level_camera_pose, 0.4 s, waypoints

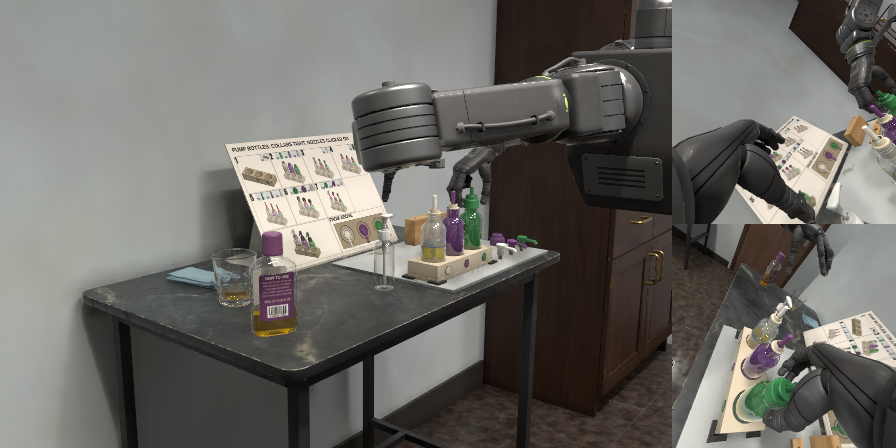R 286 252 1458, 3 100 2, -95 3 -32, 43, tips 12 12 104, 20 68 105, 5 67 105, -8 34 56, -18 33 50. L 84 176 1283, -7 77 64, 9 64 -76, 80, tips 13 7 104, 18 -86 105, 3 -85 106, -11 -86 103, -24 -86 87. Base. Camera 397, 0 20 98, 100 1 0
R571563614503600502405503468043t500500500i500500500m500500500r500500500l500500500 L521544571493577564509564424080t500500500i500500500m500500500r500500500l500500500 B500500500

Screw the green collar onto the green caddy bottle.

R571563614501600500468501405043i500501500 Lt501500500
